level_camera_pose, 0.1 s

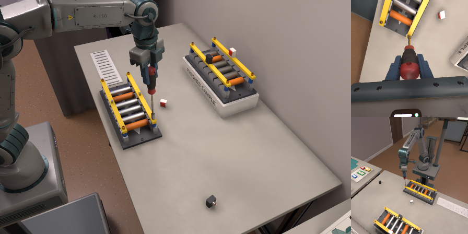R -78 562 721, 4 100 -2, 57 -1 82, 31. Base. Camera 843, 0 72 69, 100 -1 0
R481641430504600498557499582031 B500500500

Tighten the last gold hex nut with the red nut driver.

R481641430504600498556500583022
